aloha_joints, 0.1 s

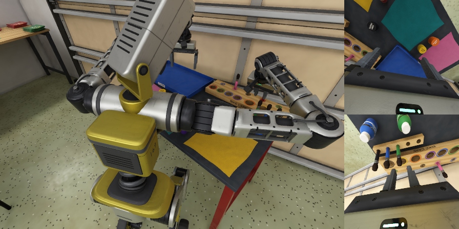R joints 47 92 -32 120 77 -89 56, 393 -442 180, 38 -21 -90, 48 88 0, 29. L joints 107 -3 -79 60 -80 107 -114, 462 -56 255, 0 0 -100, 0 100 0, 110. Torso joints 256. Base. Camera -349 -238 648, 72 22 -66, 27 -96 -3
[1.859, -0.051, -1.376, 1.048, -1.401, 1.866, -1.987, 1.00, 0.825, 1.605, -0.551, 2.095, 1.352, -1.557, 0.982, 0.26, 0.256, 0.000, 0.000, 0.000]

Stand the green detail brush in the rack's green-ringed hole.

[1.863, -0.054, -1.374, 1.044, -1.401, 1.868, -1.989, 1.00, 0.824, 1.705, -0.659, 2.165, 1.371, -1.428, 1.024, 0.26, 0.254, 0.000, 0.000, 0.000]
